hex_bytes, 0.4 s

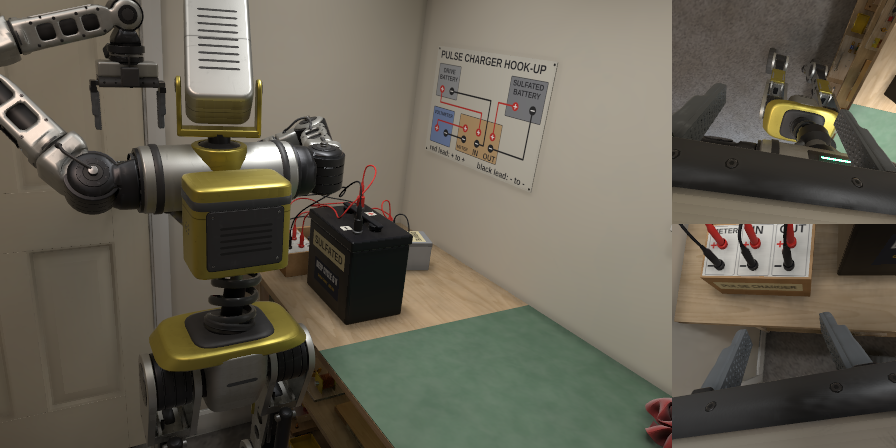R -201 574 1470, 47 78 42, 66 0 -76, 70. L -404 237 1128, 0 100 0, 89 0 45, 110. Base. Camera 754, 3 35 93, 100 -7 0

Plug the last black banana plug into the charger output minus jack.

done
